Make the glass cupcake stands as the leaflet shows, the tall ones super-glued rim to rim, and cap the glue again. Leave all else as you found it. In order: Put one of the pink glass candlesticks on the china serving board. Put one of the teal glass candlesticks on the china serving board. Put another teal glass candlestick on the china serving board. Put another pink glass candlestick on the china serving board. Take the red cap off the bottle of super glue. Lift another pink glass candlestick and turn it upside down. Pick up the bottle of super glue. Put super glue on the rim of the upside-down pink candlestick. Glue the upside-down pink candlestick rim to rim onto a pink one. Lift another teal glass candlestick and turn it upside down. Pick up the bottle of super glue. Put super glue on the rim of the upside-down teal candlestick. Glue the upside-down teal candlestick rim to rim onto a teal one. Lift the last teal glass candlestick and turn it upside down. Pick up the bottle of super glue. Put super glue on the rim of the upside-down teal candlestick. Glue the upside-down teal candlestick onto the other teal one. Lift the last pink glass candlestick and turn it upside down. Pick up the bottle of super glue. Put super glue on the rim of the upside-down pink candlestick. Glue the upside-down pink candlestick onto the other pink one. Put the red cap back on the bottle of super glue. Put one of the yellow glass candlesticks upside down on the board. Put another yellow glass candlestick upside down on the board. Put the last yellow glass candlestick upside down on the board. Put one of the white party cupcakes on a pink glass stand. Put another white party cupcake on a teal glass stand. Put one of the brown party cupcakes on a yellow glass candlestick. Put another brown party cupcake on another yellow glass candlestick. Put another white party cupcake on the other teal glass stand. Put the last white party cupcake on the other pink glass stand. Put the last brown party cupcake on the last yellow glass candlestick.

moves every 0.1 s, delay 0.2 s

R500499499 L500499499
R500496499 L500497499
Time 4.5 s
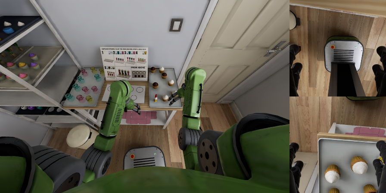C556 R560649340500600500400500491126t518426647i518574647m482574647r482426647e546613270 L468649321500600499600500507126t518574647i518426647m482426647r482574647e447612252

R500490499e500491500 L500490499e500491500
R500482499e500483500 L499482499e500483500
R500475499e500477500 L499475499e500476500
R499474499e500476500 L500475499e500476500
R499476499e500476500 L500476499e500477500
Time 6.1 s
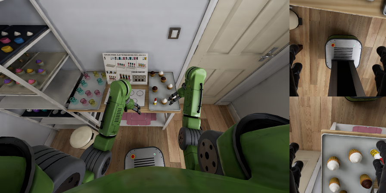C557 R564649339500600500401500490126t518426647i518574647m482574647r482426647e550614270 L472650318500600499600500508126t518574647i518426647m482426647r482574647e451613250

B543533488
B547536488
L498501502 B546535487
B542532488
B534526490
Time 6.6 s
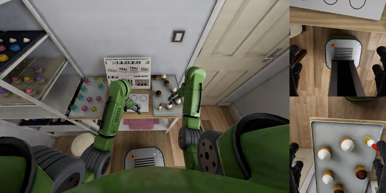C557 R558652342500600499400500491126t518426647i518574647m482574647r482426647e543617274 L466653323500600499600500507126t518574647i518426647m482426647r482574647e443616256

B522517494
B510508497
hold
B500500500
B501501500
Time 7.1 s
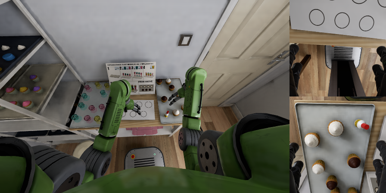C557 R561652340500600499401500489126t518426647i518574647m482574647r482426647e549616268 L469653318500600499600500509126t518574647i518426647m482426647r482574647e450615248

B503502499
B504503499
B504503499
B505504499
B505504499
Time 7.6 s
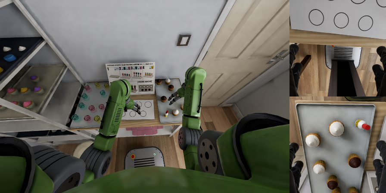C557 R564651339500600499400500490126t518426647i518574647m482574647r482426647e551615268 L472651318500600499600500508126t518574647i518426647m482426647r482574647e452614249

B506505498
B506505498
B507505498
B507505498
B508506498
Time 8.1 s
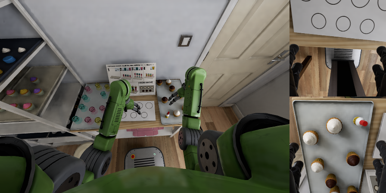C557 R563645342500600500401500490126t518426647i518574647m482574647r482426647e549610272 L470646321500600499600500508126t518574647i518426647m482426647r482574647e450609253

B508507498
B509507498
B509506497
B509506497
B508507497
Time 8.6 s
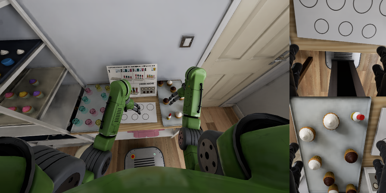C557 R562650338500600499400500490126t518426647i518574647m482574647r482426647e548615268 L469651317500600499600500508126t518574647i518426647m482426647r482574647e449614249

B508507498
B509507498
B509507498
B508507497
B508506498
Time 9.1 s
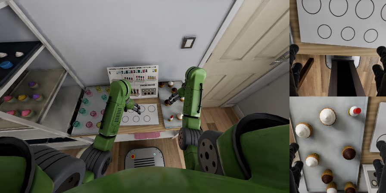C557 R567649343500600499401500490126t518426647i518574647m482574647r482426647e554613273 L475649322500600499600500508126t518574647i518426647m482426647r482574647e455612254

B508506498
B508506498
B507505498
B506505498
B506505498
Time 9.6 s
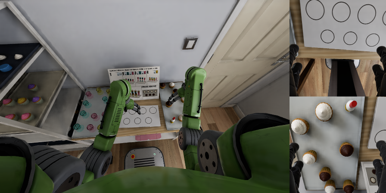C557 R564650340500600499401500490126t518426647i518574647m482574647r482426647e550615269 L471651319500600499600500509126t518574647i518426647m482426647r482574647e451613249

B505504498
B505503499
B504503499
B503503499
B502502499
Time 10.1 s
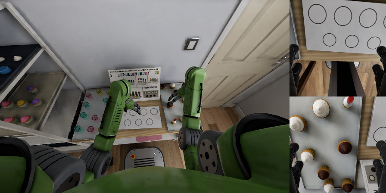C557 R562649339500600499400500491126t518426647i518574647m482574647r482426647e548614268 L469650319500600499600500507126t518574647i518426647m482426647r482574647e449612250

B502501500
hold
hold
hold
hold
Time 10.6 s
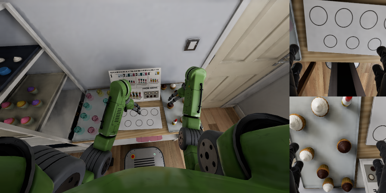C557 R564649339500600499400500491126t518426647i518574647m482574647r482426647e551614269 L472650319500600499600500507126t518574647i518426647m482426647r482574647e451613250

hold
hold
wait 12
L499500499500498500500t500495500i500505500m500505500r500495500
L497500499500495500500t500490500i500510500m500510500r500490500
L495501500500491500500t500488500i500512500m500512500r500488500
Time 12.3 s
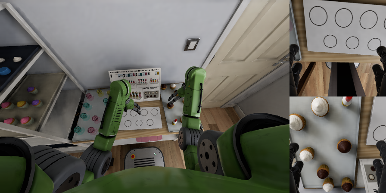C557 R564649339500600499400500491126t518426647i518574647m482574647r482426647e550614269 L471650319500600499600500508126t518573647i518427647m482427647r482573647e451613250

L492502500500488500500t500490500i500511500m500511500r500489500
L490502500500484500500t500493500i500511500m500511500r500489500
L489502500500482500500t500495500i500511500m500511500r500489500
L490503500500481500500t500495500i500511500m500511500r500489500
L490502500501481500500t500494500i500511500m500511500r500489500
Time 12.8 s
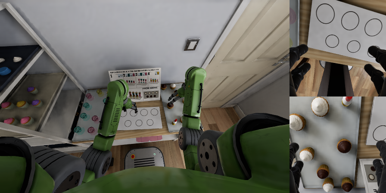C557 R564649339500600499400500491126t518426647i518574647m482574647r482426647e550614269 L467651319500600499595500532097t518558647i518445647m482445647r482555647e451614250

L489503500500481500500t500493500i500511500m500511500r500489500
L489503500500480500500t500492500i500511500m500511500r500489500
L489503500500480501500t500491500i500510500m500510500r500490500
L489502500500481501500t500491500i500505500m500505500r500495500
L489502500500481500500t500491500i500504500m500504500r500496500e499498498
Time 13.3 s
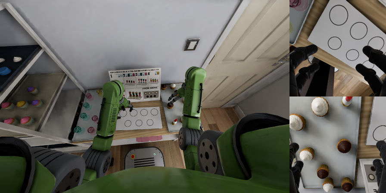C557 R564649339500600499400500491126t518426647i518574647m482574647r482426647e550614269 L462653320501600499577500564070t518547647i518461647m482461647r482539647e450617250

L489503500500481500500t500491500
L489503499500481500500t500495499i500511498m500511498r500489498e499500497
L489503499500481500500t500499500i500501500m500501500r500499500
L489502500501481500500t500499500e499501498
L489503500501481500500
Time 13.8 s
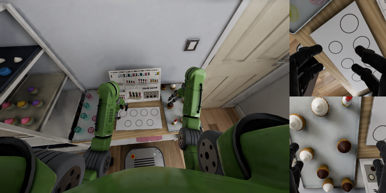C557 R564650339500600499400500491126t518426647i518574647m482574647r482426647e550614269 L456655320501600499547500588052t518537647i518468646m482468646r482532646e449618249

L490503500500481500500
L489503500500481500500t500499500
L489503501500481501500
L489503501500481501500
L489503500500481500500
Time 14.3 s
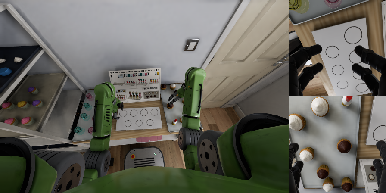C557 R564650339500600499400500491126t518426647i518574647m482574647r482426647e550615269 L451657321501600500517500599054t518535647i518465647m482465647r482535647e449620249

L489503500500480500500
L489505500500481500500
L489505500500481500500
L489505500500481500500
L489506499500480500500
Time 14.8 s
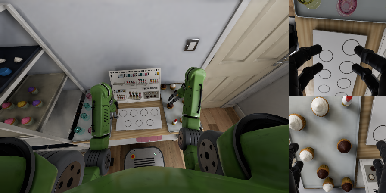C557 R564650339500600499400500491126t518426647i518574647m482574647r482426647e550615269 L445659321501600500482500598054t518535647i518465647m482465647r482535647e448623250

L489506499500481500500
L489506499500481500500
L489506500500481501500
L488506500500481501500
L488506501500481500500
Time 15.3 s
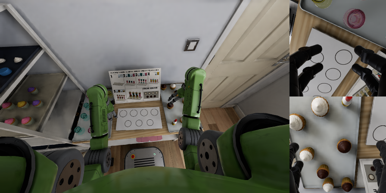C557 R564650339500600499400500491126t518426647i518574647m482574647r482426647e551615269 L440663321501600500448500586054t518535647i518465647m482465647r482535647e448627251

L489506501500481500500
L490506500500481500500
L490505500500481500500
L489505500500481500500
L489506500500481501500
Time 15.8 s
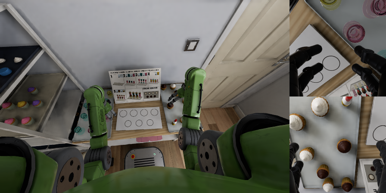C557 R564650339500600499400500491126t518426647i518574647m482574647r482426647e551615269 L434666322501600500422501562054t518535647i518465647m482465647r482535647e447630252

L489506500500481501500
L490505500501481500500
L490506500501481500500
L489506499500480500500
L488505500500480500500
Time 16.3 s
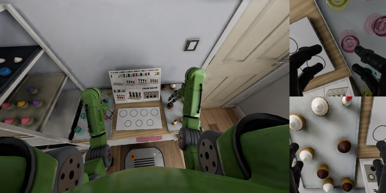C557 R564650339500600499400500491126t518426647i518574647m482574647r482426647e551615269 L429670323501600501405500531054t518535647i518465647m482465647r482535647e446634254

L489505500500481500500
L490505500500483500500
L492504500500486500500
L494503500500490500500
L497502499500493501500
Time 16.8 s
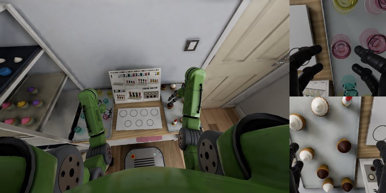C557 R564650339500600499400500491126t518426647i518574647m482574647r482426647e551615269 L424672324501600501400501499054t518535647i518465647m482465647r482535647e444637256

hold
hold
hold
hold
hold
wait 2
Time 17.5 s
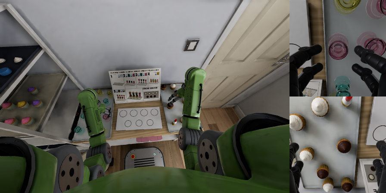C557 R564650339500600499400500491126t518426647i518574647m482574647r482426647e551615269 L423673324500600501400500493054t518535647i518465647m482465647r482535647e444638256

hold
L500501499
L500504499
L500508499e500501498
L500511500
L500515500
L500517500
L500516500
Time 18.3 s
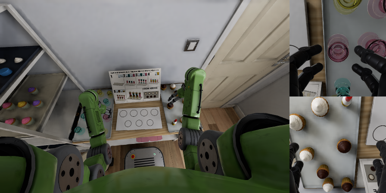C557 R564649336500600499401500490126t518426647i518574647m482574647r482426647e551614265 L423677319500600501400500492054t518535647i518465647m482465647r482535647e445638250

L500512500
L501509498
L501505498
L500502499
hold
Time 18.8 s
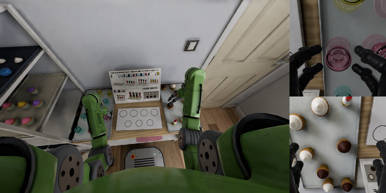C557 R564649336500600499401500490126t518426647i518574647m482574647r482426647e551614265 L423684319500600501400500492054t518535647i518465647m482465647r482535647e446640249

L500500499
hold
L500500499500500499500t500497500i500503500m500503500r500497500
L500499499t500495500i500505500m500505500r500495500
Lt500495500i500505500m500505500r500495500
Lt500495500i500505500m500505500r500495500
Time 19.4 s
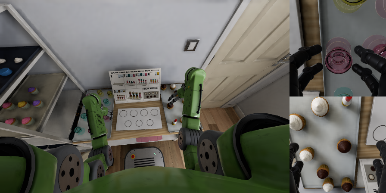C557 R564649336500600499401500490126t518426647i518574647m482574647r482426647e551614265 L423684319501600501400501492052t518534647i518466647m482466647r482534647e446641249

Lt500495500i500506500m500506500r500494500
Lt500494500i500506500m500506500r500494500
Lt500494500i500506500m500506500r500494500
Lt500494500i500506500m500506500r500494500
Lt500494500i500506500m500506500r500494500
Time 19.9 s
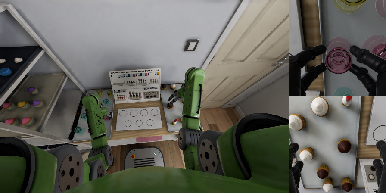C557 R564649336500600499401500490126t518426647i518574647m482574647r482426647e551614265 L423684319501600501400501492033t518524647i518475647m482475647r482525647e446641249

Lt500494500i500506500m500506500r500494500
Lt500500499i500506500m500506500r500494500
Li500506500m500506500r500494500
Li500501499m500506499r500499499
Lm500507499r500499499
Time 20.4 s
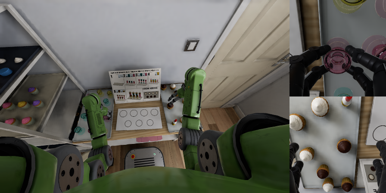C557 R564649336500600499401500490126t518426647i518574647m482574647r482426647e551614265 L423684319501600501400501492023t518521647i518481647m482482647r482518647e446640249

Lt500501500m500507499
hold
Lm500507499
Lm500508499
hold
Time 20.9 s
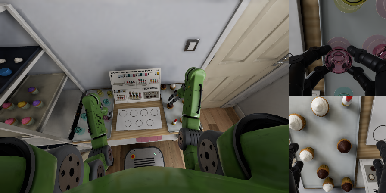C557 R564649336500600499401500490126t518426647i518574647m482574647r482426647e551614265 L423684319501600501400501492025t518523646i518482646m482486648r482519647e446640249

Lm500508498
Lm500505498
Lt500494499i500508498m500512495r500490497
Lt500489496i500515494m500519491r500483493
L499498499t500486495i500519492m500524488r500478491
L499494499t500491497i500512495m500517492r500486495
